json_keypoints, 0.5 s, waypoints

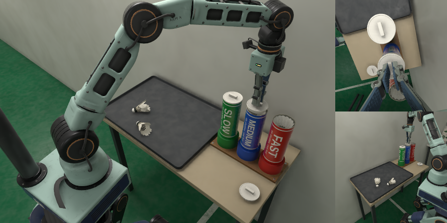R 497 -355 289, 0 0 -100, 99 -16 0, 9. Camera -214 -517 845, 60 46 -66, 56 -82 -6
{"arm": {"points": [497.6, -355.0, 409.0, 482.9, -352.9, 289.0, 511.7, -357.5, 289.0]}}

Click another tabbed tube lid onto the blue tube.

{"arm": {"points": [498.1, -355.8, 401.3, 484.4, -353.7, 281.3, 511.4, -358.0, 281.2]}}
